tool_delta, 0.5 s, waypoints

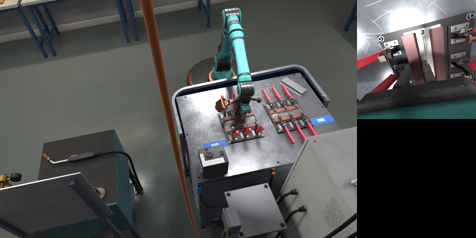R 275 1286 1052, 0 100 1, 19 1 -98, 30. Base. Camera 1340, -7 77 63, 100 9 0

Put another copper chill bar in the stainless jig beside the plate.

R500500526500499500510
